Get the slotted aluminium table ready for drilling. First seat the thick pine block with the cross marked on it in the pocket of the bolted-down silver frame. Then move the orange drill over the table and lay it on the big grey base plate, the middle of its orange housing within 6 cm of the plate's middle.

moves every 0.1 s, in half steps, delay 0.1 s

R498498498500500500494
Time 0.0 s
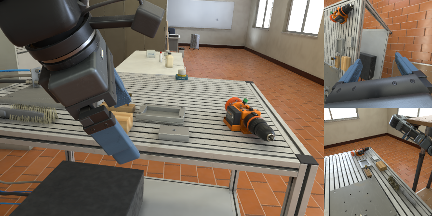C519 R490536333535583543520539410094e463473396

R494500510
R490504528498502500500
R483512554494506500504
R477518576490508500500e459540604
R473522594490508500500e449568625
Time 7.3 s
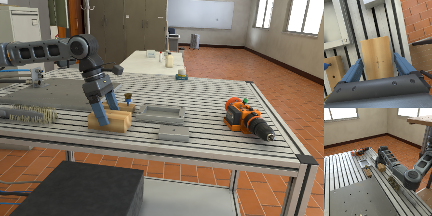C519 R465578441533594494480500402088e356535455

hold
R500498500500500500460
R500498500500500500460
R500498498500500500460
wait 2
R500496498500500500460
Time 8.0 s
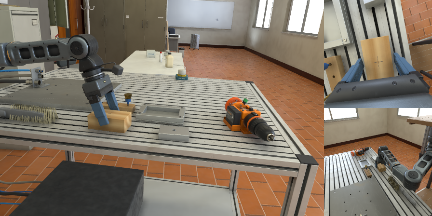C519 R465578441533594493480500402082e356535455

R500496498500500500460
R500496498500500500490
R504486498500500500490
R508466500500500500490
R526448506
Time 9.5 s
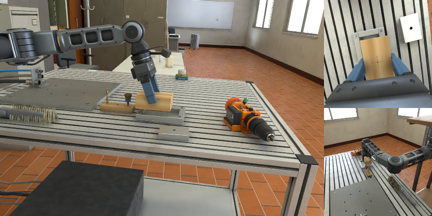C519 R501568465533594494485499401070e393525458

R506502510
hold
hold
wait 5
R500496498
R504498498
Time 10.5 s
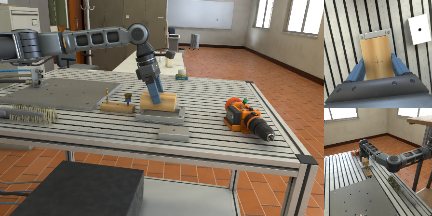C519 R503569467533594495485500401070e394525458

R506500496
R508502496
R508502496
R508502496
R506504498
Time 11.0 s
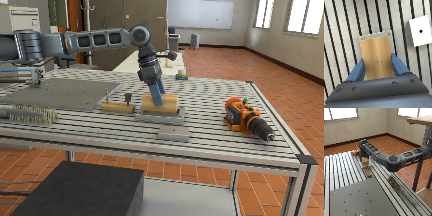C519 R505570467533594495485500401070e396526458

R502506498
R500506498
R500504498
R500506498
R500506498
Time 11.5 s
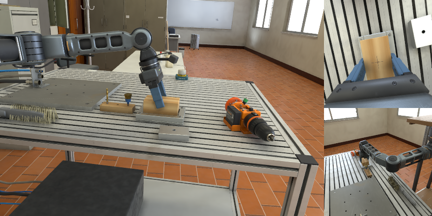C519 R506573467533594495485500401070e397527458

R498506498
R498504498
R498506498
R500506498
R500506498
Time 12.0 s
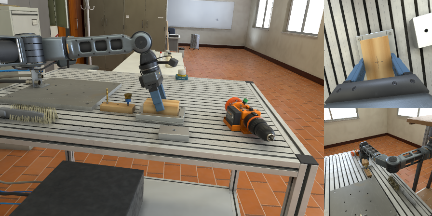C519 R506576467533594495485500401070e396529458

R498506498
R498506498
R498496498
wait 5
R500496498500500500524
hold
hold
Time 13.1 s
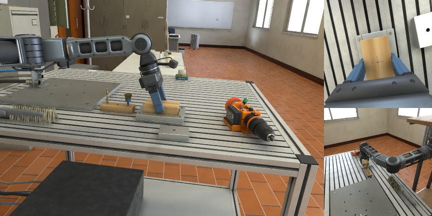C519 R506577467533594495485500401070e396529458

hold
hold
hold
R498490498
R498470498
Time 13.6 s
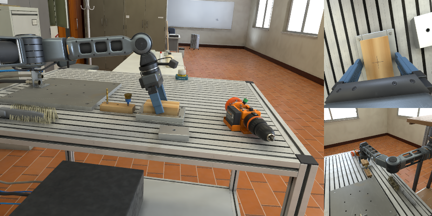C519 R506576467533594495485500401094e396529458

R506446494502504500500
R522426486508514502500
R544428475514528504488
R574444463520544506500
R595464455526556506500
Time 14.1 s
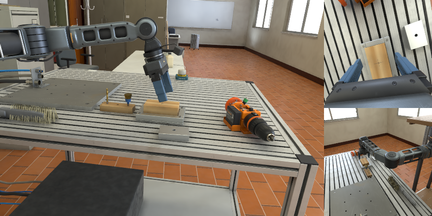C519 R511563464532595497474505403094e403520457

R603476451528558504500
R603480451530558500500
R607484449530558496500
R609486449528558492500
R607488451528558488500
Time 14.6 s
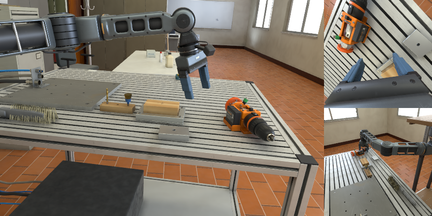C519 R541557451530595505426527438082e435511444

R601490453526554486500
R586494459520546488500
R568494467514538488500
R550496475510528490500
R532496484508518492500
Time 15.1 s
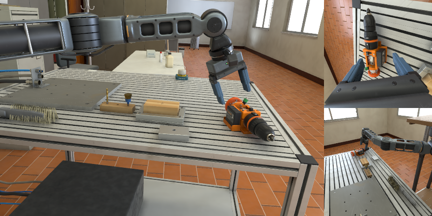C519 R564556440542590507412543481082e449512433

R516496490
hold
hold
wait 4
R496494498
hold
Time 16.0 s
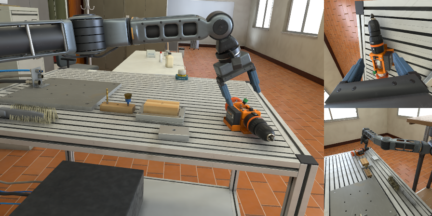C519 R567556439545589507412545487082e451512432

hold
R498496498
R498498498500500500485
R506508496500502500500
R514522492
R526542490500502502500
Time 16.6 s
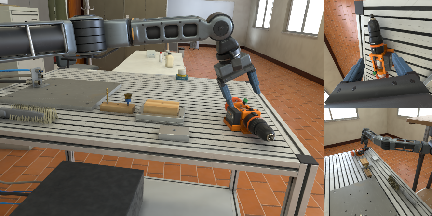C519 R569558438545589506412545488070e452513430

R532558492500504502500
R532562494
R528554498
R522540500
R514528500
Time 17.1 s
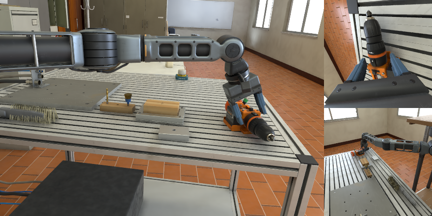C519 R577573437544590505411544489067e462521420

R510522500
R510518500
R506510504
R498502510
R496496512
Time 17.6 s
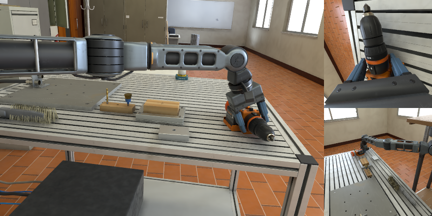C519 R579578438544590505411544489067e465523415

hold
R498496500
hold
R498496500500500500460
R498496500500500500460
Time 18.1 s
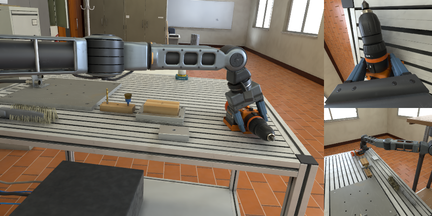C519 R579578439544590505411544489067e465523414

R498496500500500500460
R498496500500500500460
R496496498500500500460
R496496498500500500490
R496496498500500500490
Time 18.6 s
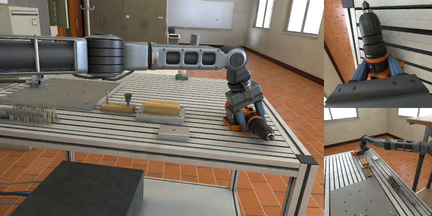C519 R579578440544590505411544489054e466523414

R498478500500498500490
R496454500
R486420510502498498500
R466398524504498498500
R441420547502494500500
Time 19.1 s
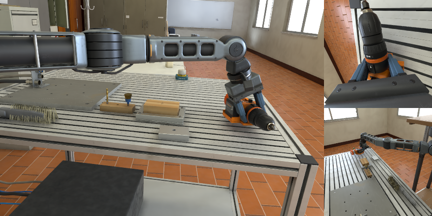C519 R577569441544590505411544487054e464519417

R423454563502490500500
R411482573502484500500e411500587
R407486575502482500500
R409488575502482500500
R411490575502480500500
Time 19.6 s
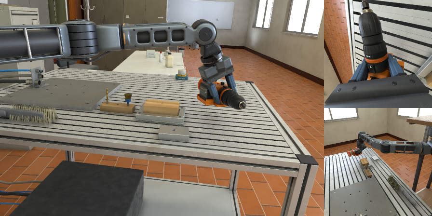C519 R557562459543590510414544476054e444516438

R409488573502480500500
R407488571502482500500
R403490571502480500500
R401492567502480502500
R399492563502480502500e418500531
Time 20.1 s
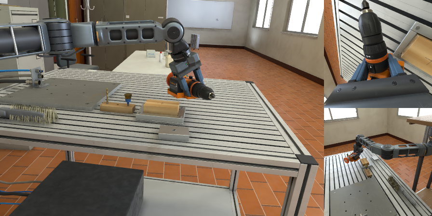C519 R533562479541590518420544460054e422515451

R399490559504480502500
R397492555502480500500
R395494551502482500500
R391496549502482502500
R391494545502480502500
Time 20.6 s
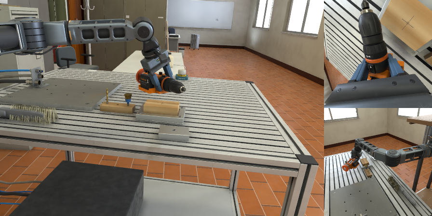C519 R503563496536590526429544445054e393516459

R392494541502480502500
R390494539502480502500
R390496535502480502500e412506497
R388496533502480502500
R388498527500482502500
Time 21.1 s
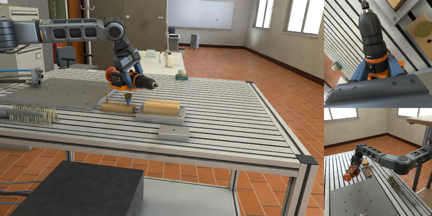C519 R474564507530590533441544432054e369517459

R388496527500482502500
R388498525502480502500
R388498525502480502500
R386498525502480502500
R386496525502482502500e424506473
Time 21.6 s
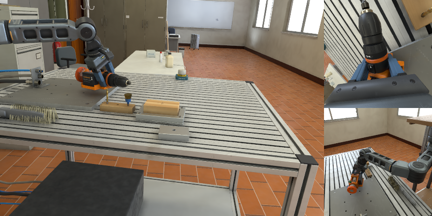C519 R447566514525590537453544424054e351517455

R388496523500486502500e432540471
R392498523500490502500e440566469
R412510519502494502500e456562473
R436524513e466540478
R468524506e480522486
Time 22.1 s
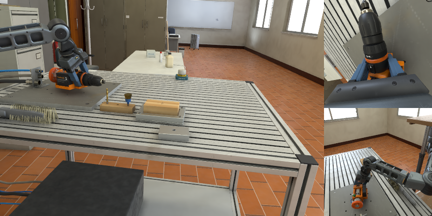C519 R418570521521590539461544419054e332531446

R488516500e496512496
R500506496e502506500
R502506498500500502514e500498500
R502502498500500500512e502496502
hold
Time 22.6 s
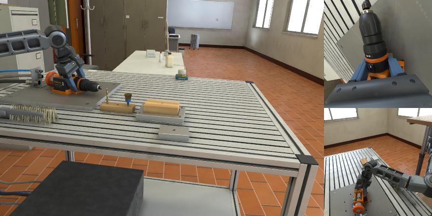C519 R417574521520590539461544419054e332532445

hold
R500498498
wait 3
R504498496
R508496492
R506484488
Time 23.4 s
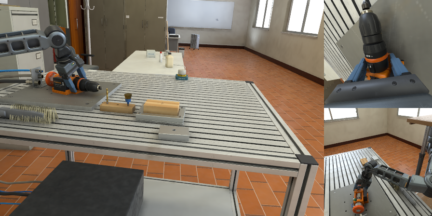C519 R417574521520590540461544419066e331532445

R498468484
R492452478e494506496
R488444472e494516494
R484434464e492508494
R483426456e488504492
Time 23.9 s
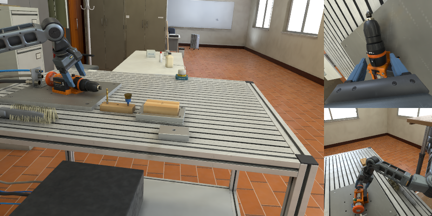C519 R416566516521590539461544419066e330533444

R483428454e492504494
R485436458500500502500e494502496
R488450466e496500498
R494466476
R498482488
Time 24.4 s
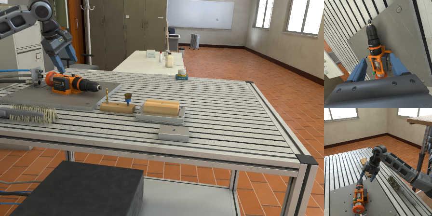C519 R411548506520590540461545420066e327533442

hold
R500496498
hold
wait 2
R504498498
R506498498
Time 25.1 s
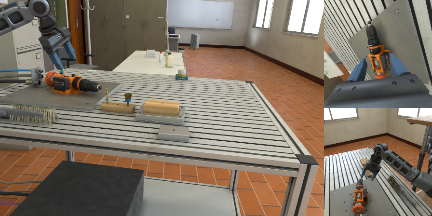C519 R411547505520590539461544419066e327532442

hold
hold
hold
hold
hold
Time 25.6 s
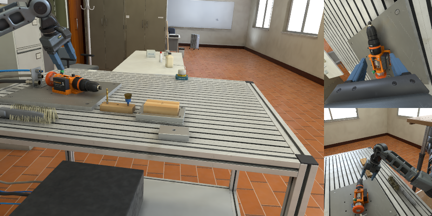C519 R412547505520590539461544419066e327532443

hold
hold
hold
hold
hold
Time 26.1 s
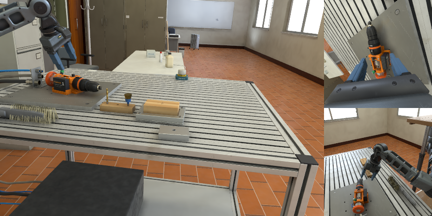C519 R412547505520590539461544419066e327532443

done
